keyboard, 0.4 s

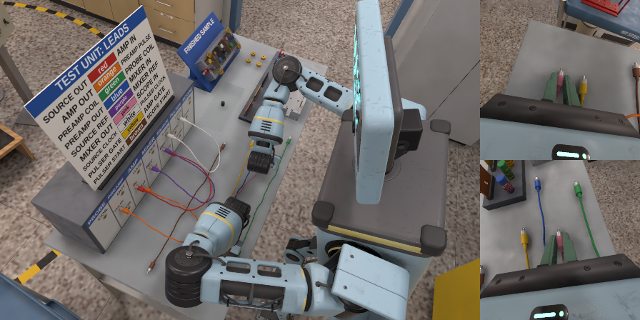R 214 1020 727, 28 69 67, 92 1 -39, 12. L 20 1019 271, -28 69 -66, -92 0 39, 13. Base. Camera 1895, 9 82 56, 99 -10 0

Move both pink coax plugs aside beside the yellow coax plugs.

R> z15 L> z15
